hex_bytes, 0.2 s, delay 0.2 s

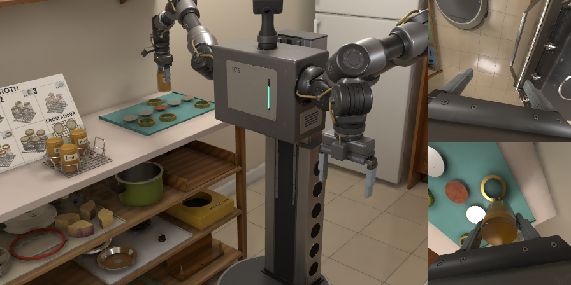R -262 677 2382, 0 100 1, -46 -1 89, 68. L 287 572 1070, 0 100 0, 70 0 -71, 110. Base. Camera 801, -1 39 92, 100 4 0

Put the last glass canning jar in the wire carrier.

9C06467E28008008007F7800800800800800800000800800800
